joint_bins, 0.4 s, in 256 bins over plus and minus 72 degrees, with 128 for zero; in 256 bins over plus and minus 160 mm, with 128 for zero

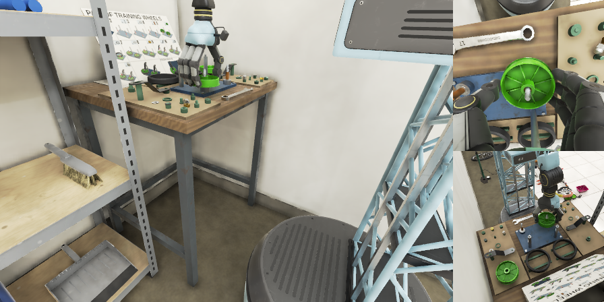R joints 20 37 13 121 -19 24 -68, 601 -90 862, 0 0 -100, 24 97 0, 100, tips 0 -64 176, 30 52 178, 0 60 178, -30 52 178. Torso joints 530. Base. Camera 146 586 1012, 40 -78 -49, -88 -48 3

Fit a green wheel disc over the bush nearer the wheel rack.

128 128 128 128 128 128 128 170 128 116 128 128 133 128 128 138 128 128 134 128 128 128 128 128
